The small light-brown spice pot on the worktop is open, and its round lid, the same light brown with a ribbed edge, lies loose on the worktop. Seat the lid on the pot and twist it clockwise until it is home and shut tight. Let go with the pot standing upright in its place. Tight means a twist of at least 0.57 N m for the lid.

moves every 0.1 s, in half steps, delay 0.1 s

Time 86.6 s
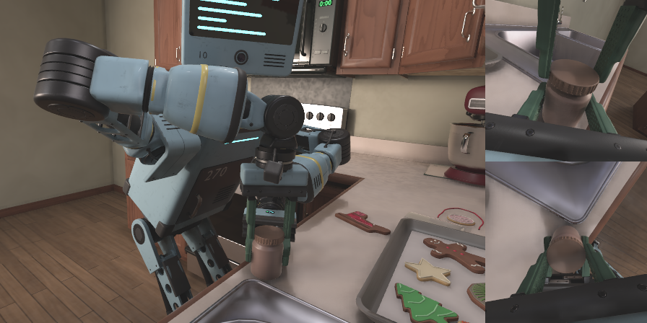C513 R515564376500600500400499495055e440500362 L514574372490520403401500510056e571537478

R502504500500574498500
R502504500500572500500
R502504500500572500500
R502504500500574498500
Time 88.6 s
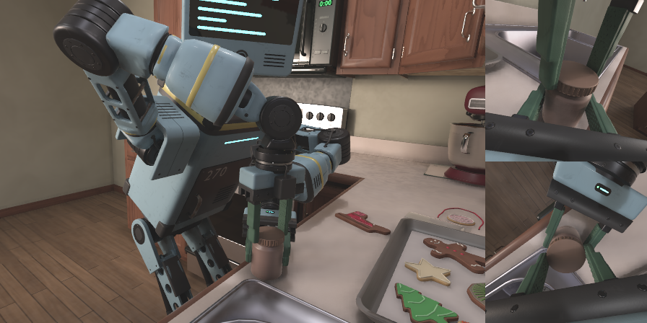C513 R515565376500600500588500548055e444481373 L514574372490521403401500510056e571537478

R502504498500554500500
R502504498498546500500
R502504498498540500500
R500504498500534500500
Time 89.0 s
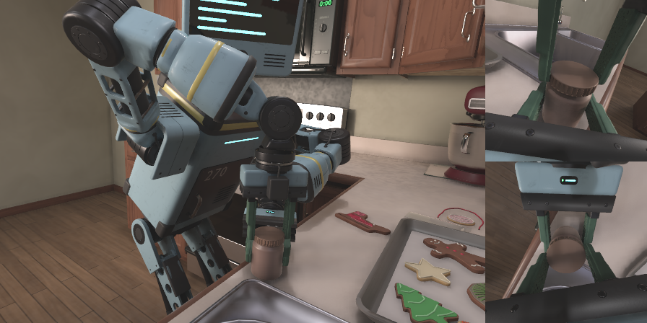C513 R515565376500600500599500512055e445477377 L514574372490521403401500511056e571537478

R500504498500528498500
R500500500500492500500 L500500500500500500500
hold
hold
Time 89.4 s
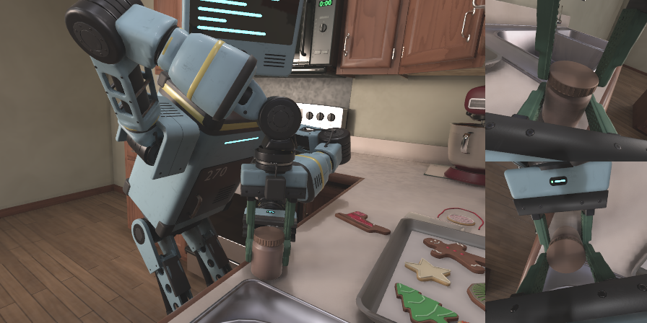C513 R515565376500600501600500506056e446476378 L515574372490521403401500510056e571537478

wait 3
R500502500500500500500
R500504500500504500500
R500506500500506500500
R500506498500508500500
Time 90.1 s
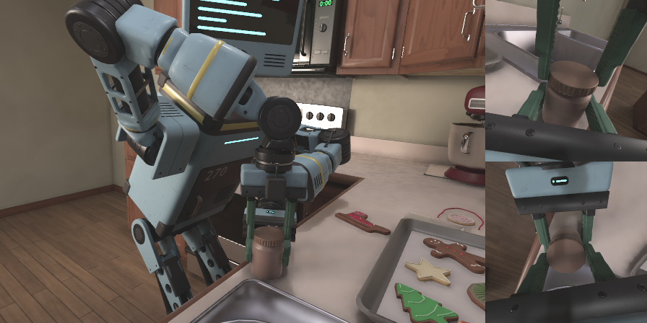C513 R515565376500600500600500505056e446476378 L514574372489521403401500511056e571537478

R500504498500508500500
R500504498500510500500
R500500500500500500500 L500500500500500500500
hold
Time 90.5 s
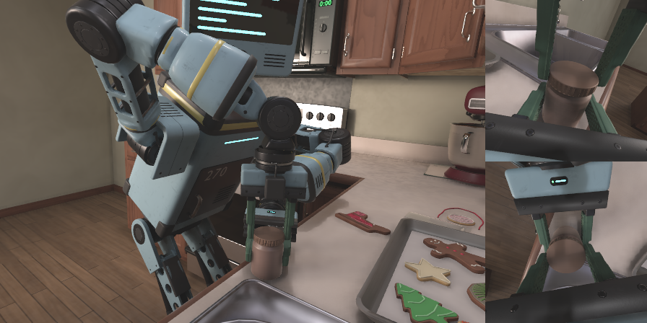C513 R515565376500600500600500501055e446476378 L514574372487521403401500513056e572537478

hold
hold
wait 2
R500500500500502500500e495510491
R500500500500504500500e493514487
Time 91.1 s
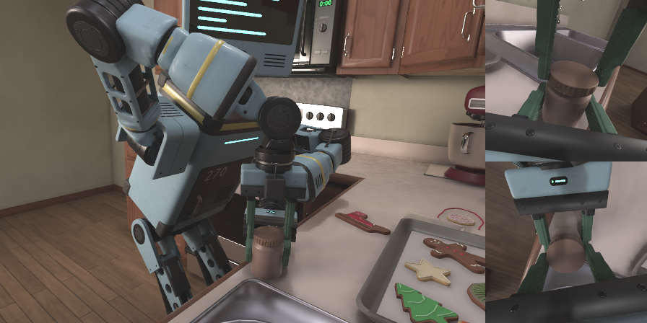C513 R515565376500600500600500502056e446476378 L514574372488521403401500512056e572537478

R500500500500504500500e493514487
R500500498500506500500e495512489
R502500498500506500500e497510492
hold
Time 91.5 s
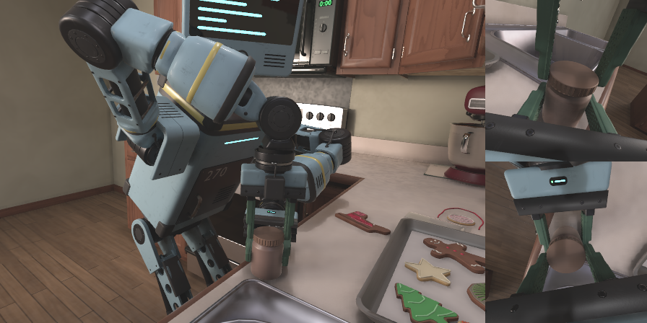C513 R515565376500600500600500500055e444479376 L514574372487521403401500514056e572537478

hold
R500502500500506500500e498504496
R500502500500508500500e497508492
R500502500500508500500e495510491
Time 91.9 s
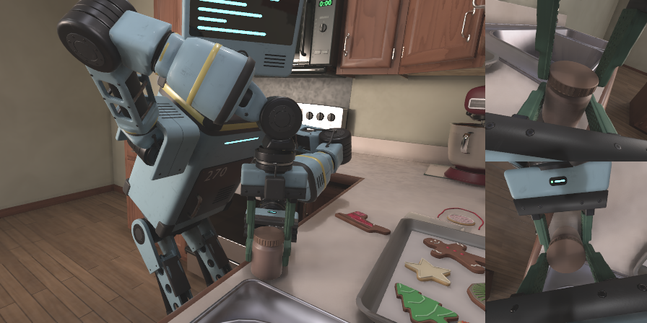C513 R515565376500600501600500499055e444480375 L514574372486521403401500514056e572537479

R500502500500508500500e495510491
hold
hold
hold
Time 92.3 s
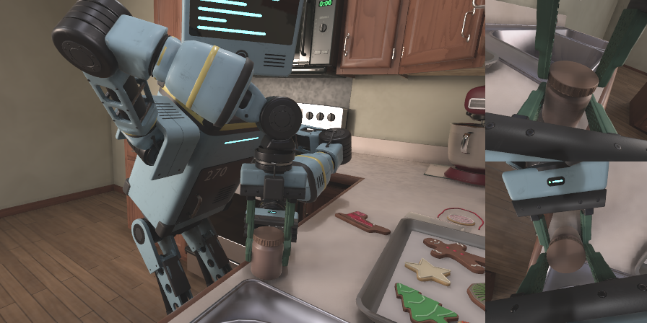C513 R515565376500600500600500497055e443482373 L514574372486521403401500514056e572537479

R500502500500508500500e498504496
R500502500500512500500e497508494
R500500498500512500500
R500500498500512500500e499510494
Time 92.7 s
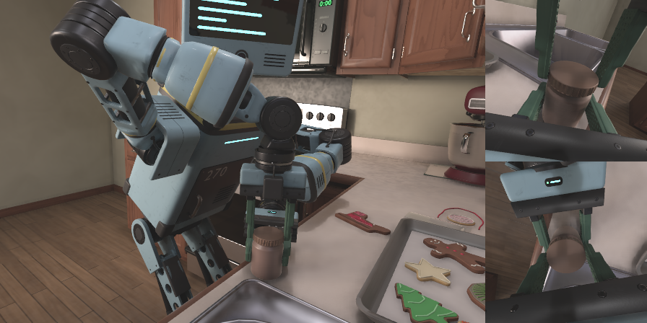C513 R515565377500600500600500494055e443483372 L514574372486521403401500515056e572537479

R500500498500514500500
R500500498500514500500
R500500498500514500500e500502498
R502500500500512500500
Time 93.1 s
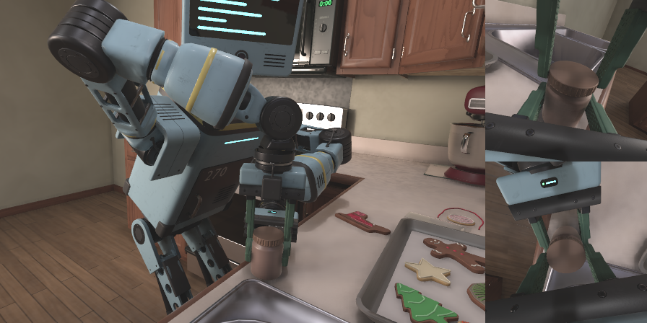C513 R515565376500600501599500488055e442484371 L514574372485521403401500515056e572537479

R502500498500510500500e500506496
hold
R500500498
hold
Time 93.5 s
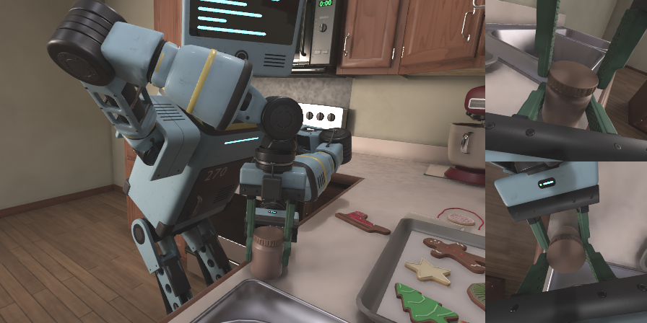C513 R515565376500600501599500486055e442485370 L514574372485521403401500515056e572537479

R500500498500506500523
hold
hold
hold
L500500500500500500529
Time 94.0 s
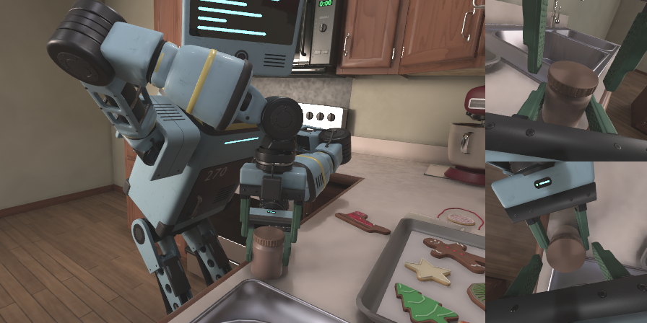C513 R515565376500600501599500484078e442485370 L514574372488521403401500513056e572537478

R500494502
R500486502500500500506
R500474500
R498462500500500500506
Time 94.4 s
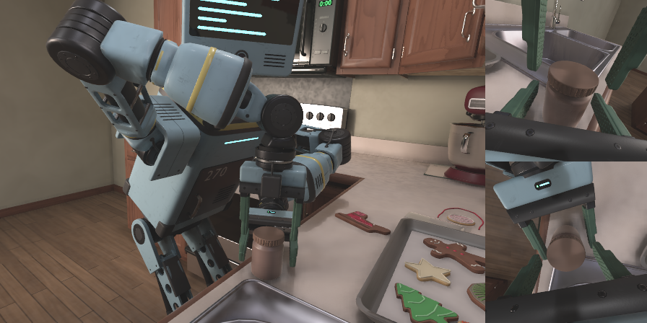C513 R515563376500600501599500483084e442485371 L514574372488521403401500512085e572537478

R500450500
R502442502500500500507
R502440502 L501498506
R500440502500500500507 L503496512500500500505
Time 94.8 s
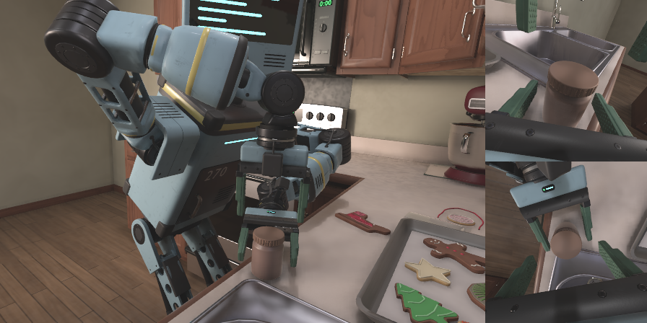C513 R515553376500600501599500483097e440482373 L514574372488521403401500512085e572537478

R498440500e491488511 L503494524
R498440500500500500504e493490509 L504490535500500500507
R500446500 L505488545
R502454500 L509486551500500500505
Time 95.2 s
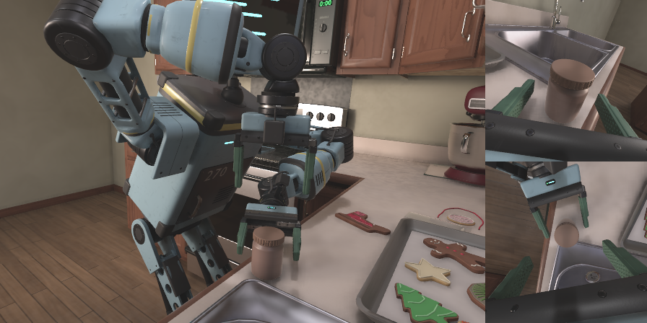C513 R515540377500600501599500483108e438479376 L515573377488521403401500512095e575536481

R502470500 L509484553
R500482498 L507482553500500500505
L504482555
R500498500 L504482555500500500504
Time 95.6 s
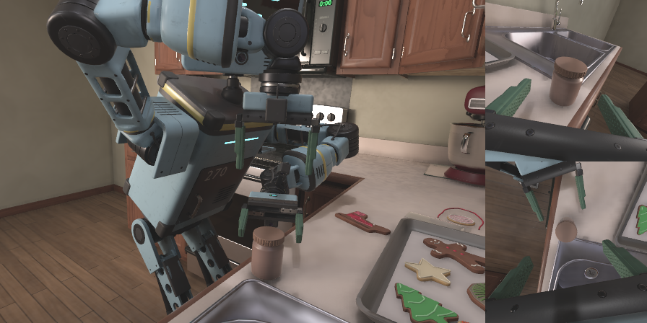C513 R515533376500600501599500483108e438476378 L517569389488521403401500512105e581533487

L507484549
L506488541
L503492526
L502496516
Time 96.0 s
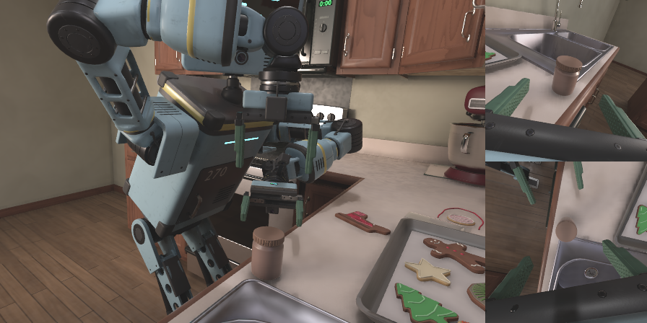C513 R515533376500600501599500483108e438476378 L518566399488521403401500512109e585530494

hold
L500500502
hold
hold
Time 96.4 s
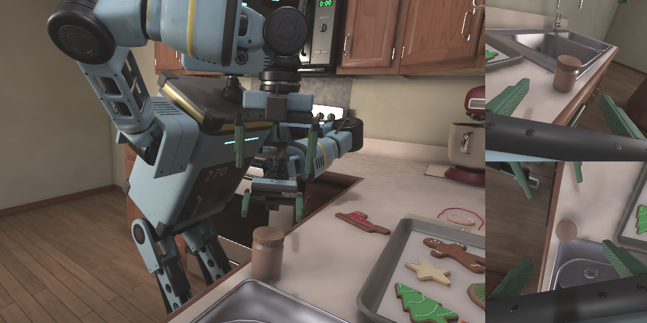C513 R515533376500600501599500483108e438476378 L518565402488521403401500512109e586530495

hold
hold
hold
hold
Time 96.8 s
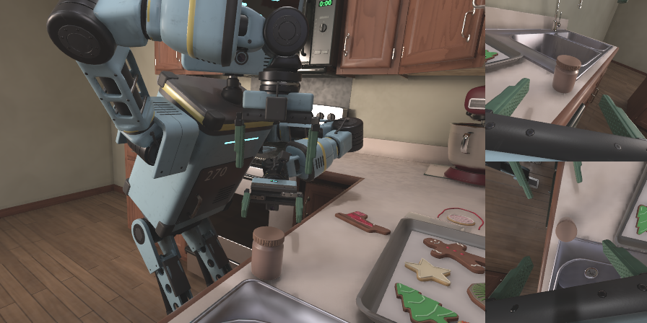C513 R515533376500600501599500483108e438476378 L518565402488521403401500512109e586530495

hold
hold
hold
hold
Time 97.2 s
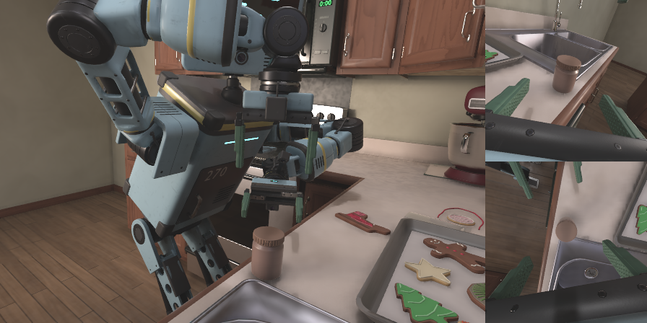C513 R515533376500600501599500483108e438476378 L518565402488521403401500512109e586530495

done
